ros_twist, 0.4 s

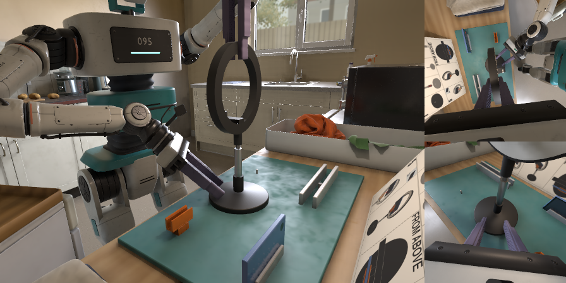R 459 -29 863, 50 50 -70, 71 -71 0, 50. L 497 4 1177, 0 0 -100, -99 -15 0, 20. Base. Camera 874 -452 1161, -68 67 -29, 71 70 -4

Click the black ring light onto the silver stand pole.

right_twist: {linear: {x: 0.000, y: 0.000, z: 0.000}, angular: {x: 0.00, y: 0.00, z: 0.00}}
right_gripper: {position: 0.050}
left_twist: {linear: {x: 0.000, y: -0.001, z: -0.006}, angular: {x: 0.00, y: 0.00, z: 0.00}}
left_gripper: {position: 0.000}
cmd_vel: {linear: {x: 0.000, y: 0.000}, angular: {z: 0.000}}
